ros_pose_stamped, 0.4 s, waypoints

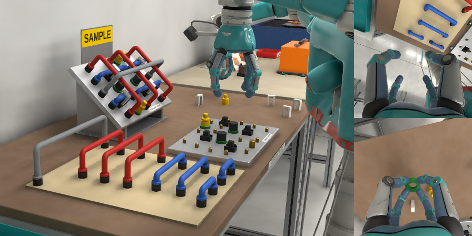R 330 -683 82, -1 0 -100, -18 98 0, 25, tips 0 -20 123, 19 0 122, 0 18 122, -19 0 123. L 398 299 253, 0 -1 -100, 71 -71 0, 70, tips 0 42 123, 41 0 123, 0 -42 123, -41 0 123. Base. Camera 520 1317 477, -1 -96 -27, -100 0 3
right_pose: {position: {x: 0.3303, y: -0.6826, z: 0.0819}, orientation: {x: 0.090, y: -0.996, z: 0.000, w: 0.003}}
right_gripper: {position: 0.0246}
right_thumb: {thumb_x: 0.0000, thumb_y: -0.0197, thumb_z: 0.1226}
right_index: {index_x: 0.0193, index_y: 0.0000, index_z: 0.1224}
right_middle: {middle_x: 0.0000, middle_y: 0.0184, middle_z: 0.1225}
right_ring: {ring_x: -0.0187, ring_y: 0.0000, ring_z: 0.1227}
left_pose: {position: {x: 0.3984, y: 0.2989, z: 0.2527}, orientation: {x: 0.924, y: 0.382, z: -0.002, w: 0.002}}
left_gripper: {position: 0.0699}
left_thumb: {thumb_x: 0.0000, thumb_y: 0.0418, thumb_z: 0.1232}
left_index: {index_x: 0.0415, index_y: 0.0000, index_z: 0.1232}
left_middle: {middle_x: 0.0000, middle_y: -0.0415, middle_z: 0.1232}
left_ring: {ring_x: -0.0415, ring_y: 0.0000, ring_z: 0.1232}
base: {forward: 0.0000, left: 0.0000, turn_left: 0.000}

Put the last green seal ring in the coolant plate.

right_pose: {position: {x: 0.3187, y: -0.5195, z: 0.0878}, orientation: {x: 0.112, y: -0.994, z: -0.001, w: 0.002}}
right_gripper: {position: 0.0098}
right_thumb: {thumb_x: 0.0000, thumb_y: -0.0105, thumb_z: 0.1188}
right_index: {index_x: 0.0056, index_y: 0.0000, index_z: 0.1166}
right_middle: {middle_x: 0.0000, middle_y: 0.0038, middle_z: 0.1158}
right_ring: {ring_x: -0.0042, ring_y: 0.0000, ring_z: 0.1160}
left_pose: {position: {x: 0.3986, y: 0.2991, z: 0.2526}, orientation: {x: 0.924, y: 0.382, z: -0.002, w: 0.002}}
left_gripper: {position: 0.0698}
left_thumb: {thumb_x: 0.0000, thumb_y: 0.0413, thumb_z: 0.1235}
left_index: {index_x: 0.0421, index_y: 0.0000, index_z: 0.1228}
left_middle: {middle_x: 0.0000, middle_y: -0.0421, middle_z: 0.1228}
left_ring: {ring_x: -0.0421, ring_y: 0.0000, ring_z: 0.1228}
base: {forward: -0.0001, left: 0.0000, turn_left: 0.000}
